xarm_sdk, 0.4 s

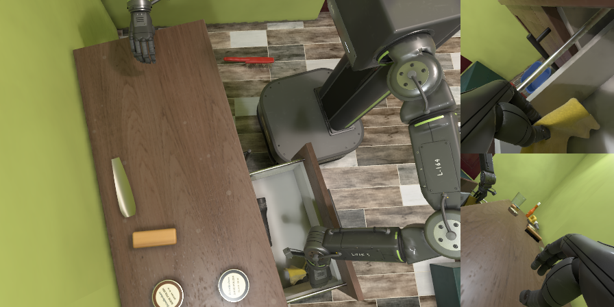R 607 -125 867, 8 47 -88, 15 86 48, 30, tips 13 18 105, 17 61 105, 4 60 105, -11 61 102, -23 63 92. L 329 586 693, 1 -4 -100, 0 -100 4, 0, tips 13 -31 105, 14 -43 105, 2 -40 106, -11 -38 103, -24 -40 92. Camera 528 391 1719, -7 -21 -98, -96 27 1
right.set_servo_cartesian([607.1, -124.9, 866.9, 151.2, 0.2, 170.3])
right.set_gripper_position(315)
right.move_thumb(12.9, 18.1, 104.8)
right.move_index(17.3, 60.6, 105.2)
right.move_middle(3.6, 60.4, 105.2)
right.move_ring(-10.9, 61.4, 102.2)
right.move_little(-23.3, 62.8, 92.1)
left.set_servo_cartesian([328.7, 585.7, 692.5, 177.8, -0.4, -0.2])
left.set_gripper_position(0)
left.move_thumb(12.5, -30.6, 105.4)
left.move_index(14.1, -42.7, 105.4)
left.move_middle(2.2, -40.0, 106.0)
left.move_ring(-10.9, -38.3, 102.6)
left.move_little(-23.6, -40.0, 92.0)

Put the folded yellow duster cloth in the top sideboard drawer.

right.set_servo_cartesian([606.8, -125.2, 867.1, 151.1, 0.2, 170.3])
right.set_gripper_position(317)
right.move_thumb(13.0, 17.8, 104.8)
right.move_index(17.2, 60.6, 105.2)
right.move_middle(3.7, 60.4, 105.3)
right.move_ring(-10.8, 61.4, 102.1)
right.move_little(-22.6, 62.8, 91.9)
left.set_servo_cartesian([328.4, 540.4, 661.3, 182.7, -0.4, -0.2])
left.move_thumb(14.8, -49.7, 97.9)
left.move_index(16.1, -31.3, 101.0)
left.move_middle(4.3, -34.0, 102.4)
left.move_ring(-10.8, -39.0, 102.5)
left.move_little(-22.8, -40.7, 91.9)
